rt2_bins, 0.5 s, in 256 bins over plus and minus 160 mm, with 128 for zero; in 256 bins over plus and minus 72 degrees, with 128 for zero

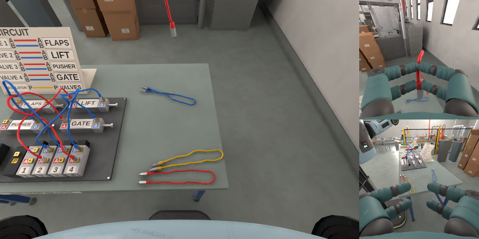R 369 -461 1183, 23 94 -26, 97 -23 0, 25, tips 19 -21 109, 19 21 109, -19 21 109, -19 -21 109. L 487 123 1598, 88 -41 -23, -42 -91 -1, 0, tips 19 6 110, 19 -8 110, -19 -11 107, -19 10 107. Base. Head 0 57. Camera 123 -1 1477, 54 0 -84, 0 -100 0

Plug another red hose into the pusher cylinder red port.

0 128 128 128 128 128 128 196 128 128 128 128 128 128 128 128 128 128 128 128 128 129 129 127 127 128 255 128 128 128 128 128 128 128 128 128 128 128 128 128 128 128 128 128
